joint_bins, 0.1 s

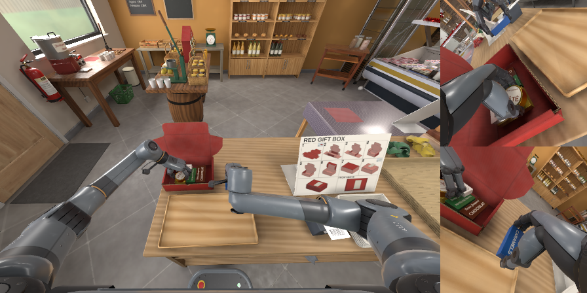R joints 36 44 -72 121 8 -81 85, 480 -45 941, 2 0 -100, 100 0 2, 74, tips 17 2 124, 28 93 125, 6 93 125, -14 43 56. L joints 31 42 -35 59 -87 70 88, 551 206 863, 0 0 -100, -3 100 0, 47, tips 17 -15 124, 26 -77 125, 6 -79 125, -14 -43 57. Torso joints 765. Base. Head 0 46. Camera 130 0 1522, 70 0 -72, 0 -100 0

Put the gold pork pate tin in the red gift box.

128 128 128 128 128 128 128 157 128 128 128 128 128 128 128 128 128 128 128 128 128 128 128 128 128 128 128 85 128 137 131 128 123 129 128 123 129 128 128 128 128 128 128 128 128 128
